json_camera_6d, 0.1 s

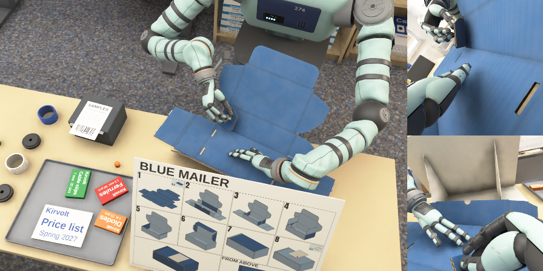R 71 -56 1082, 72 64 27, -48 73 -48, 2, tips 13 32 105, 18 47 106, 4 47 105. L 147 109 1072, -15 51 85, 77 60 -23, 25, tips 47 -88 62, 23 -120 81, 4 -129 85. Base. Camera 1717, 2 -54 -84
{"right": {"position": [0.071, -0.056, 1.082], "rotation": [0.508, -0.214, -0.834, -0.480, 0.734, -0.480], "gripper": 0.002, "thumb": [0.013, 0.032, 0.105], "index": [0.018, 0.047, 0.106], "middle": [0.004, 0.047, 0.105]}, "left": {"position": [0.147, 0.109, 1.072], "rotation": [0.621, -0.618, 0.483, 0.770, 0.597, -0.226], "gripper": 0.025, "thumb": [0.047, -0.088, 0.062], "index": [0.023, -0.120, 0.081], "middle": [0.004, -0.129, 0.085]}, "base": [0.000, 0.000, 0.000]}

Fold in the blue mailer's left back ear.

{"right": {"position": [0.066, -0.055, 1.080], "rotation": [0.508, -0.213, -0.835, -0.480, 0.735, -0.479], "gripper": 0.003, "thumb": [0.013, 0.032, 0.104], "index": [0.018, 0.047, 0.106], "middle": [0.003, 0.047, 0.105]}, "left": {"position": [0.147, 0.115, 1.080], "rotation": [0.626, -0.619, 0.473, 0.773, 0.571, -0.275], "gripper": 0.010, "thumb": [0.047, -0.088, 0.062], "index": [0.022, -0.119, 0.083], "middle": [0.006, -0.106, 0.103]}, "base": [0.000, 0.000, 0.000]}
